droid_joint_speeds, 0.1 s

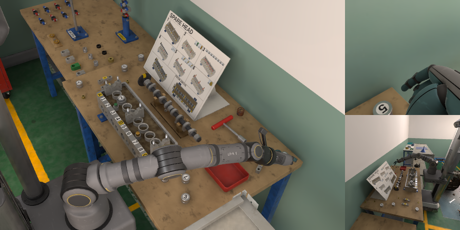R joints 29 69 28 52 -75 14 111, 757 -170 45, 61 35 -71, 50 -87 0, 42, tips 13 1 105, 13 76 106, 6 36 62. Torso joints 488. Base. Camera -53 -627 1101, 39 58 -72, 84 -55 2

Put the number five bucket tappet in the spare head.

[-0.15, 0.36, 0.09, -0.45, 0.05, 0.09, -0.18, 0.52, 0.008, 0.033, 0.000, 0.000, -0.040, 0.001, 0.000, 0.000, 0.000, 0.000, 0.000, 0.000, 0.00]
